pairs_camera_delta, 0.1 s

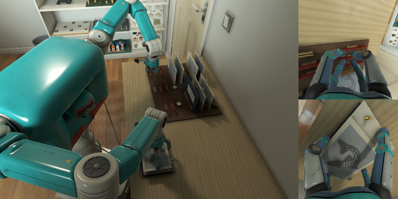R 22 214 807, 1 69 73, 99 -11 9, 111, tips 0 -63 124, 85 0 117, 0 62 123, -85 0 116. L 11 -180 1126, -6 39 92, -81 -55 18, 20, tips 0 16 123, 17 0 123, 0 -17 123, -17 0 123. Base. Camera 1549, 0 -67 -74

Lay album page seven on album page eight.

R: position x=+0 y=+2 z=+2 grip=-15 thumb thumb_x=+0 thumb_y=+6 thumb_z=+1 index index_x=-1 index_y=+0 index_z=+0 middle middle_x=+0 middle_y=-9 middle_z=+1 ring ring_x=+0 ring_y=+0 ring_z=+0 | L: position x=+0 y=+2 z=+2 grip=+1 index index_x=+0 index_y=+0 index_z=+0 middle middle_x=+0 middle_y=+0 middle_z=+0 ring ring_x=+0 ring_y=+0 ring_z=+0 | base forward=+0 left=+0 turn_left=+0.0
